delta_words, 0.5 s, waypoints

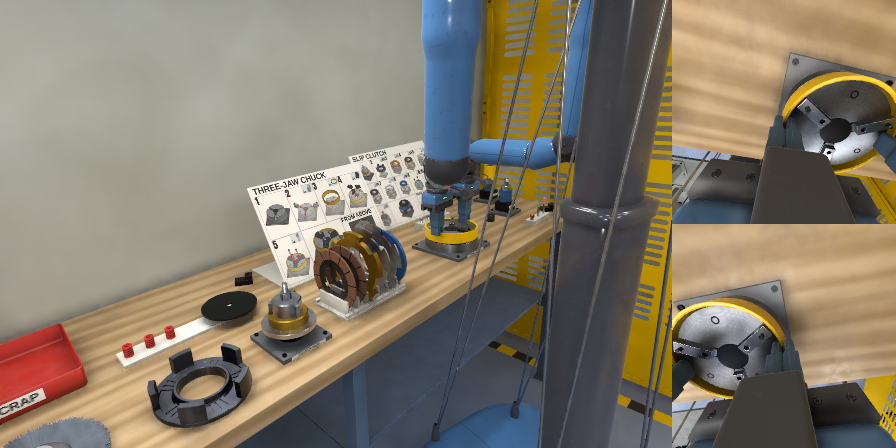R 389 457 1301, 0 100 0, 74 0 67, 6. L 277 455 1195, 0 100 -2, 73 1 68, 5. Base. Camera 533, -2 33 95, 100 7 0

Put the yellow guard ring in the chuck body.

R left 2 down 2 near 1 tipaway 0 open 14 L left 1 down 2 away 1 tipaway 0 open 15 B500500500
